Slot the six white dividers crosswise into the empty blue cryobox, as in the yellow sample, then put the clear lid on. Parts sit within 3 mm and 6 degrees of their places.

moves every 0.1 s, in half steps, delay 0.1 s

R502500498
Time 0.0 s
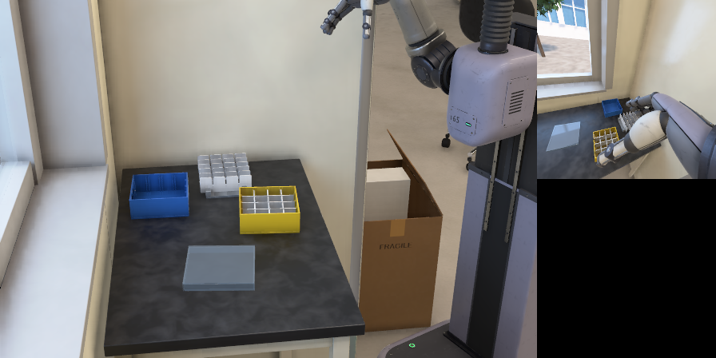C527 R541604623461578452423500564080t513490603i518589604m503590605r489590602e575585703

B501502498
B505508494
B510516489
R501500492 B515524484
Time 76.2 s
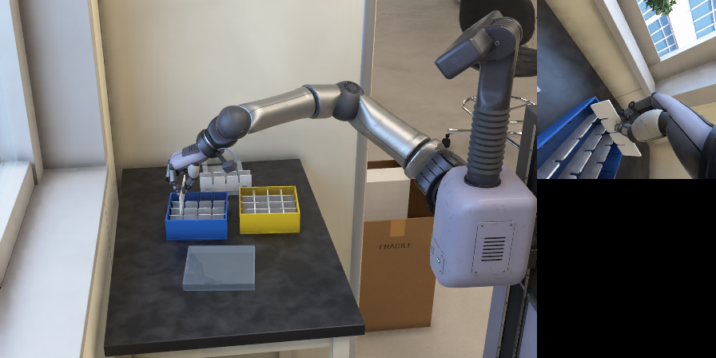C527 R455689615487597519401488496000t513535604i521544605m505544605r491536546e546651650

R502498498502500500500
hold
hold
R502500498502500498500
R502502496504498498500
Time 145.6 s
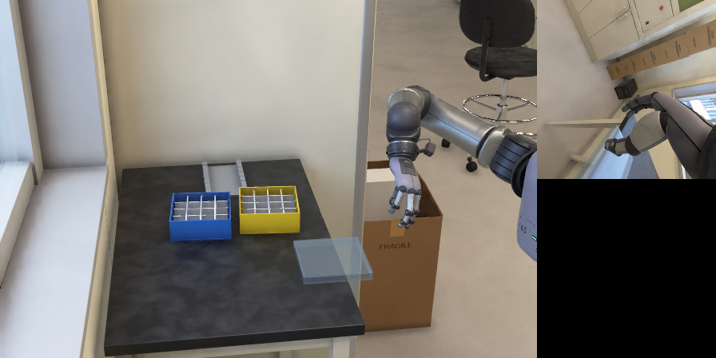C527 R571688584472596491523497403050t513508604i520571605m505571605r492534555e593664679

B465489517
B475492512
B486496507
hold
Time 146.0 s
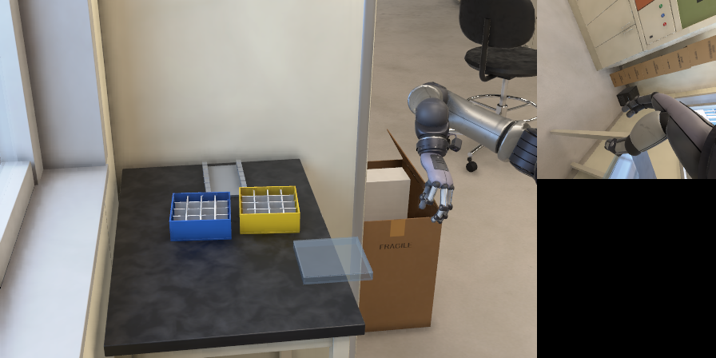C527 R586688588473596489528497404050t513508604i520571605m505571605r492534555e603664684

hold
hold
hold
hold
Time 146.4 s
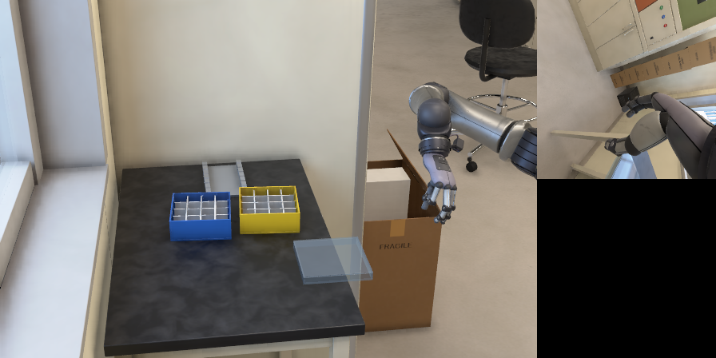C527 R586688587473596489529497404050t513508604i520571605m505571605r492534555e603664684

R498498496504496506500
R494500494511490509500
R489500493517484517500
R485500491522478523500
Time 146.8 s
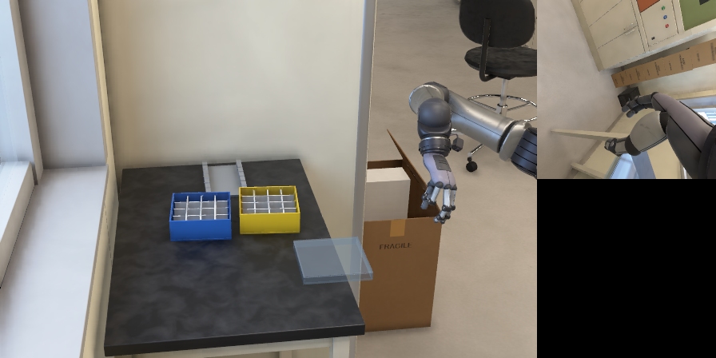C527 R586688587471595490531499405050t513508604i520571605m505571605r492534555e603663683

R483500491526476528500
R481500489528474530500
R481500489528472530500
R481500489528472530500
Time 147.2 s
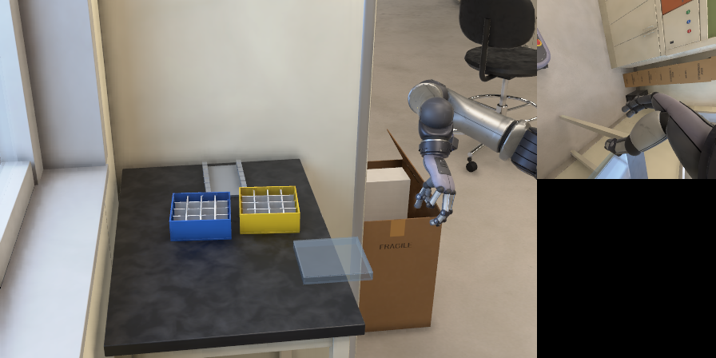C527 R583688587460591498541516410050t513508604i520571605m505571605r492534555e600660678

R481500489528472530500
R481500491530472530500
R481500491530472530500e487484461
R481500491530472530500
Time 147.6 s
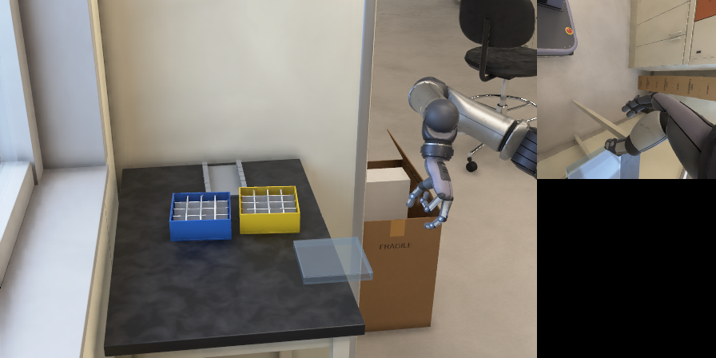C527 R579688585445584504550536421050t513508604i520571605m505571605r492534555e598656672

R481502489528472530500
R481502491528472530500
R481502491528472530500
R481502491528474530500
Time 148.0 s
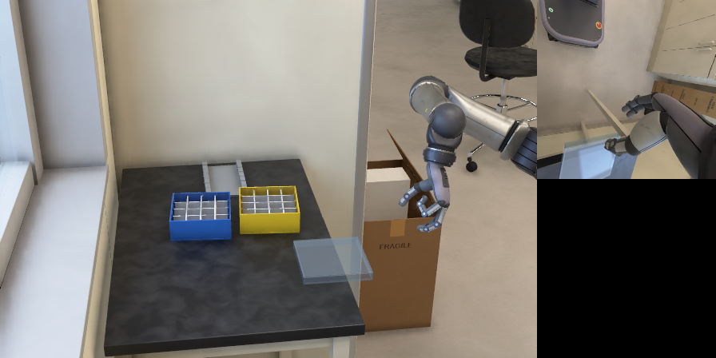C527 R575688584432573507553556436050t513508604i520571605m505571605r492534555e597654666

R481502491528474530500
R481502491530474530500
R481502493530472530500
R481502493530472530500
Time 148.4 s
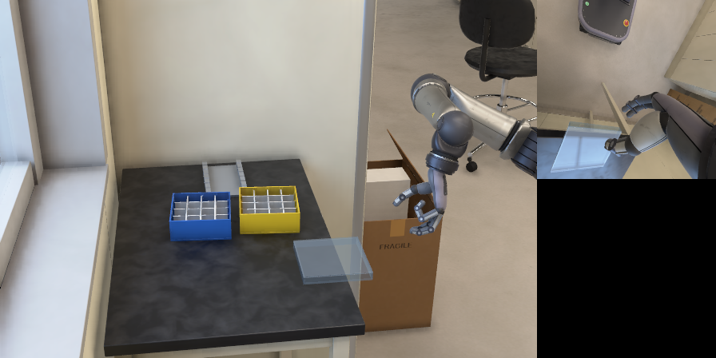C527 R572689583420559506551573454050t513508604i520571605m505571605r492534555e596651662

R479502493528472530500e496494478
R479504493528472530500
R479516493528472528500
R477530494528472528500
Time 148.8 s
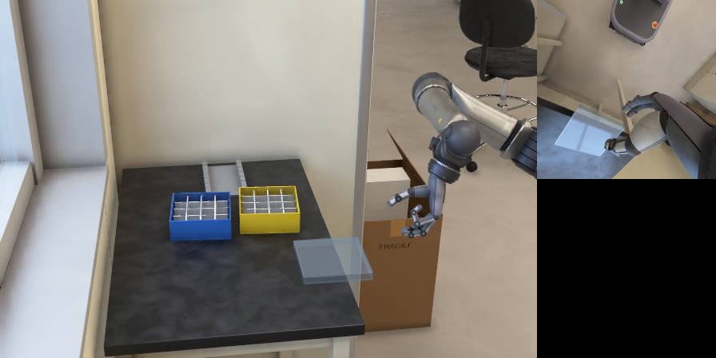C527 R568689582411545502543587474050t513508604i520571605m505571605r492534555e596649658

R477550494528474528500
R477566494526474528500e489516481
R481566493522478523500e487522481
R486556495517484517500
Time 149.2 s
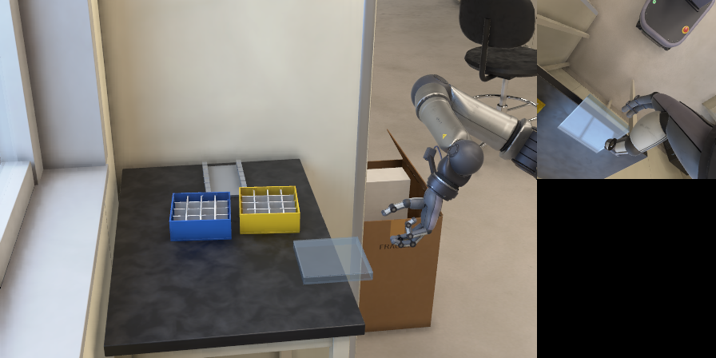C527 R564695581405531494531595493051t513508604i520571605m505571605r492534555e595650655

R492536497511490511500
hold
hold
hold
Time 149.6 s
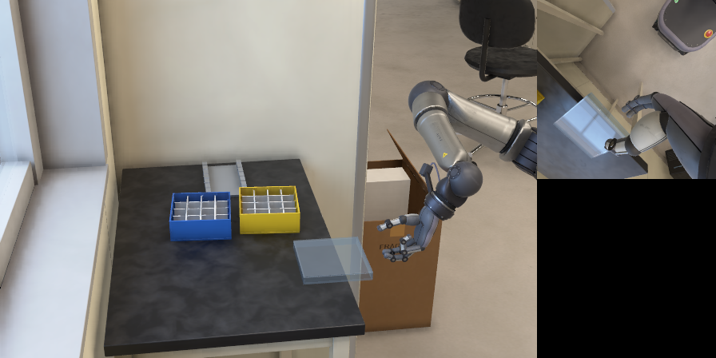C527 R562702580404524489524597503050t513508604i520571605m505571605r492534555e593652653

hold
hold
R496508498498500506500
R490518499499500514500
R482530499498500526500
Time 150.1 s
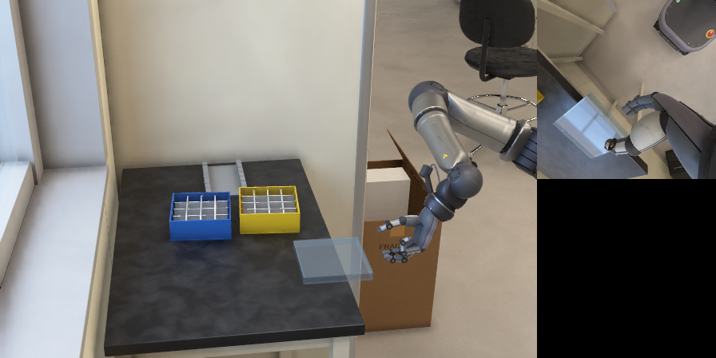C527 R561702580403523489523597503050t513508604i520571605m505571605r492534555e593653653

R476536498496502532500
R464532495496500528500e489524485
R451526493498500522500e489524489
R443514494e492520495
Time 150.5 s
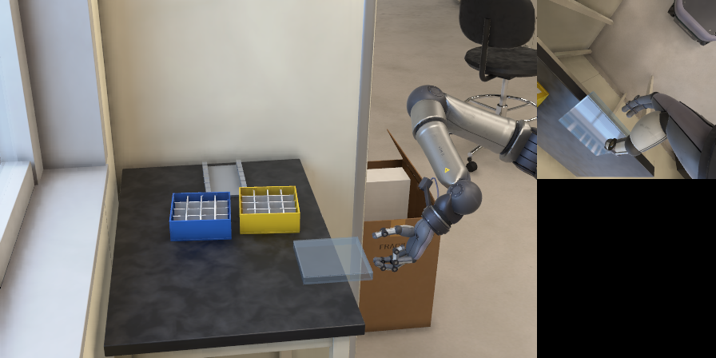C527 R558707580401509489509600501051t513508604i520571605m505571605r492534555e592655651

R443508494e494514496
R451502493
R462500495
R476500496
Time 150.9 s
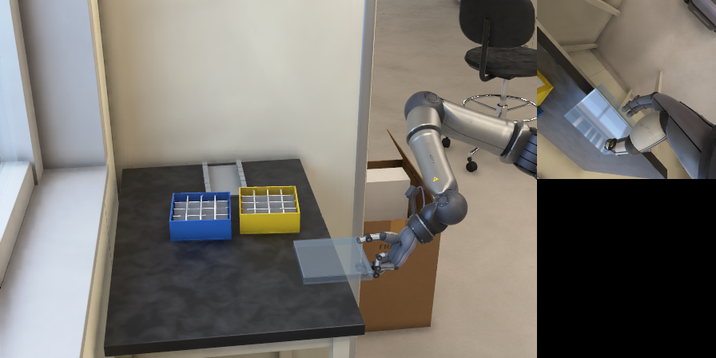C527 R549709579401504489504600500051t513508604i520571605m505571605r492534555e591658650

hold
hold
Rt500504500i500495500m500496500
Rt500505500m500495500
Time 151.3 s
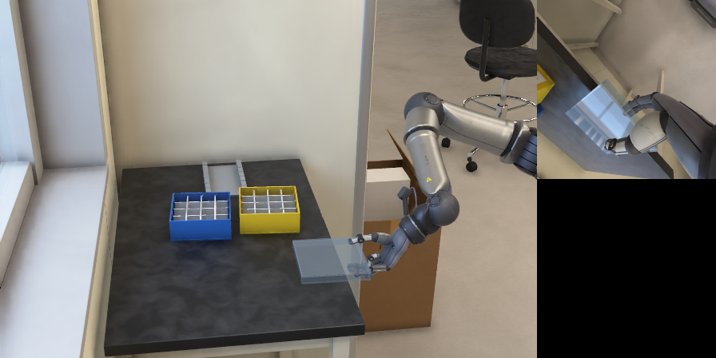C527 R545709579401504489504600500051t513508604i520571605m505571605r492534555e591658649

Rt500505500i500495500
Rt500505500i500495500m500495500
Rt500504500i500495500m500496500
Rt500504500i500495500m500496500
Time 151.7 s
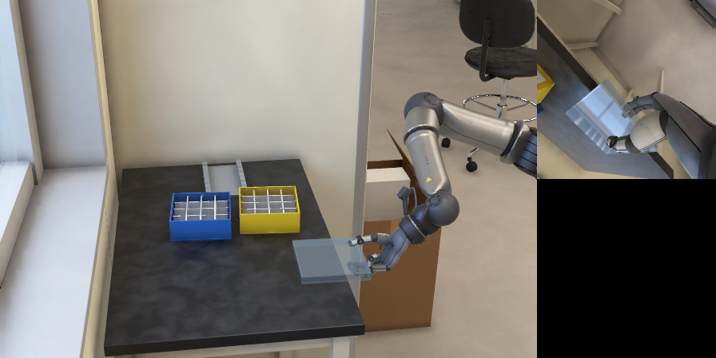C527 R545709579401504489504600500040t513513604i520565605m505566605r492534555e591658649

Rt500504500i500496500m500496500
Rt500504500i500496500m500496500
Rt500504500i500496500m500496500
Rt500504500i500496500m500496500
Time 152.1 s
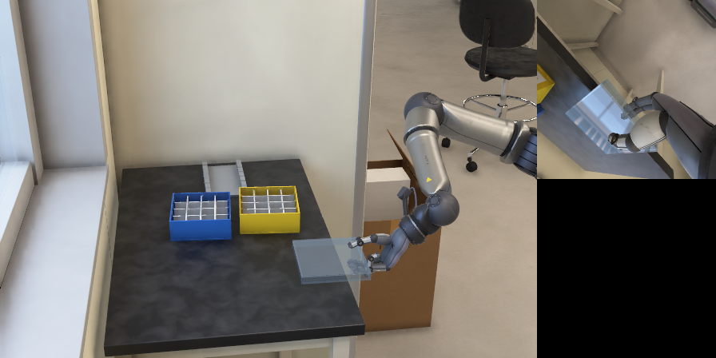C527 R545709579401504489504600500031t513517605i520560605m505561605r492534555e591658649

Rt500504500i500496500m500496500
Rt500505500i500496500m500496500
Rt500505500i500496500m500496500
Rt500505500i500496500m500496500
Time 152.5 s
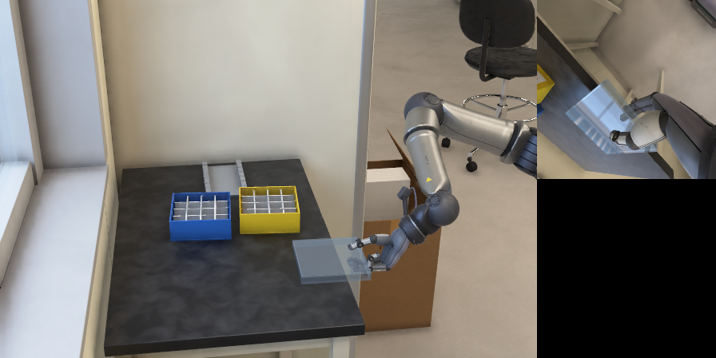C527 R545709579401504489504600500021t513522605i520555605m505556605r492534555e591658649

Rt500505500i500496500m500496500
Rt500505500i500501500m500496500
Rt500505500i500501500m500496500
Rt500505500i500502500m500496500
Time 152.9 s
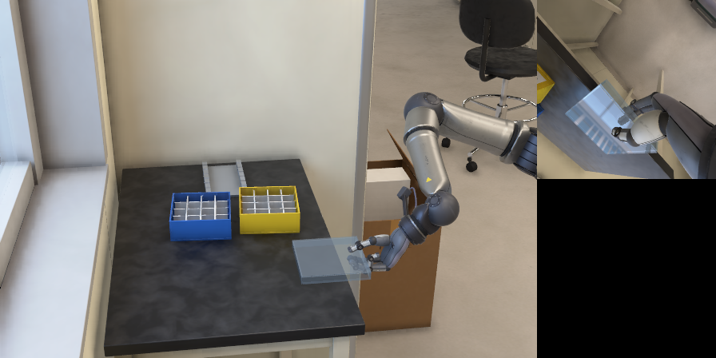C527 R545709579401504489504600500011t513528605i520551605m505551605r492534555e591658649

Rt499505500m500496500
Rt499505500m500496500
Rt500505500m500495500
Rt500503499i500499500m500499500
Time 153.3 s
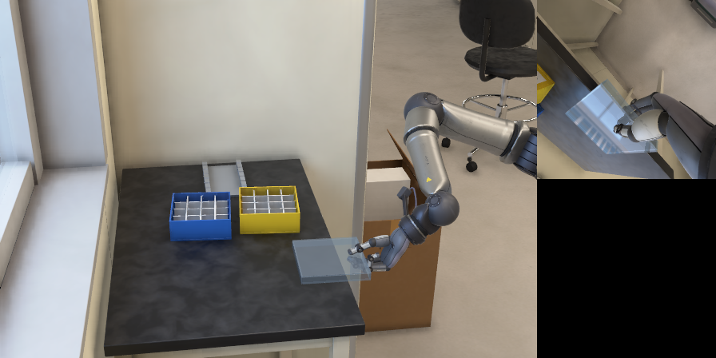C527 R545709579401504489504600500004t513533605i520553605m505547605r492534555e591658649

Rt501510496i499495499m500496497r500500499
Rt502516492i499492497m499493495r500500497
Rt502518492i499492497m499491495
hold
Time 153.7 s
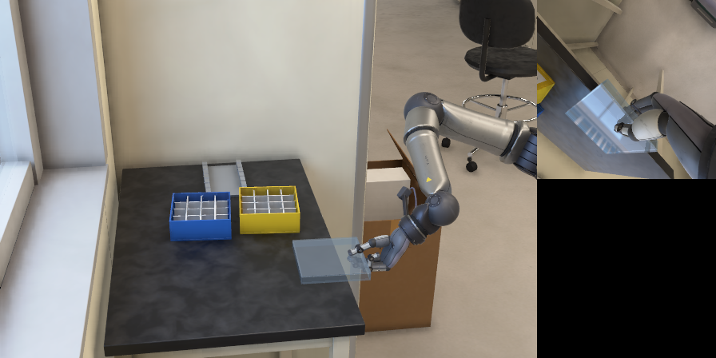C527 R545709579401504489503600500001t513535604i519551605m505546605r492534554e591658649

Ri500496500r500500498
Ri500497500r500500498
Rt502518492r500500498
hold
Rr500500498
R502498500
R502486500
R502470500r500501498
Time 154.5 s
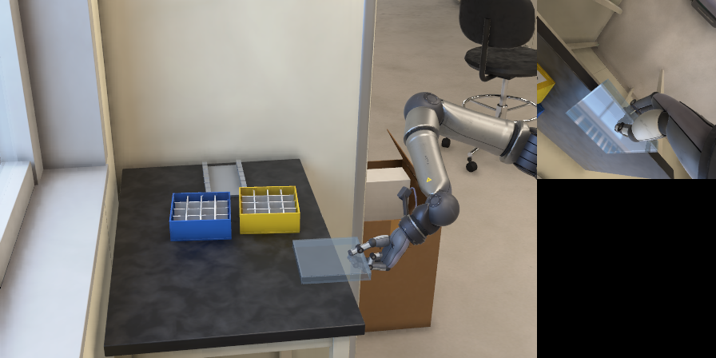C527 R545709579401503489503600500000t512535604i520550605m504545605r492534549e591658649

R502450498
R502432498e511476511
R500414498t502516493m500490495r500501499
R500402500
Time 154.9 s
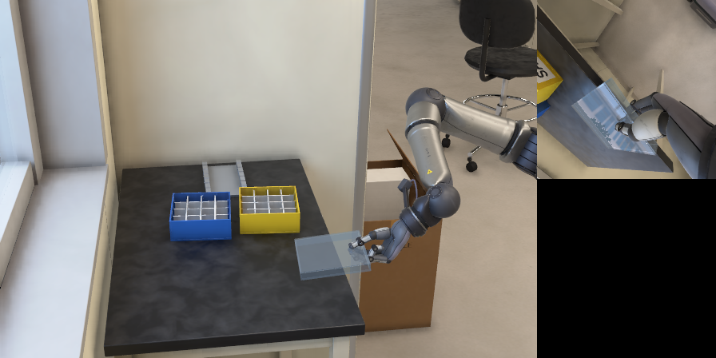C527 R545703579401504489504600501000t513536604i520548604m504546605r492535547e592655650

R500396500
R502400500e519464511
R502418498e515474507
R502440498
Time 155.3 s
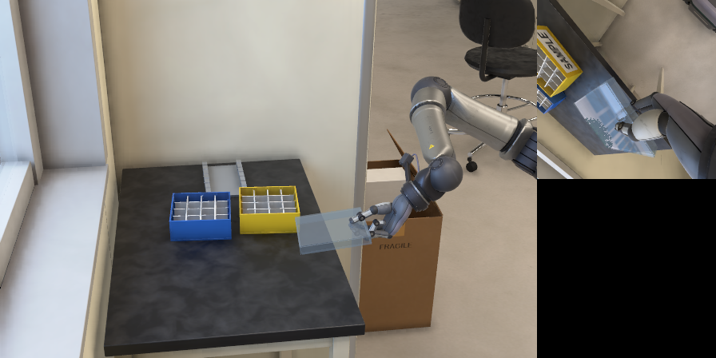C527 R545690579401504489504600501000t513536604i520549604m505546605r492536547e595649652

R502464498
hold
hold
hold
